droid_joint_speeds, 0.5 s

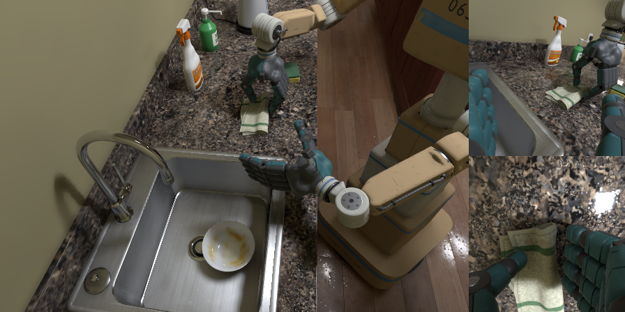R joints 7 40 105 -140 106 61, 420 -433 913, 2 -3 -100, -65 76 -4, 54, tips 0 -43 181, 43 37 184, 14 37 184, -14 37 184, -43 37 184. L joints 45 -5 33 89 -74 -1, 591 -169 991, 0 -99 -11, -97 -2 23, 156, tips 0 97 180, 43 -93 183, 14 -93 183, -14 -93 183, -43 -93 183. Torso joints 630. Camera 974 258 1650, -32 -56 -77, -81 58 -8

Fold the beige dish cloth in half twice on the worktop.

[-0.05, 0.03, 0.08, -0.04, -0.05, -0.14, 0.78, 0.000, 0.014, 0.000, 0.000, -0.019, 0.000, 0.000, -0.019, 0.000, 0.000, -0.019, 0.000, 0.000, -0.019, 0.000, 0.00, 0.00, 0.00, 0.00, 0.00, 0.00, 0.00, 0.000, 0.000, 0.000, 0.000, 0.000, 0.000, 0.000, 0.000, 0.000, 0.000, 0.000, 0.000, 0.000, 0.000, 0.000, 0.000]
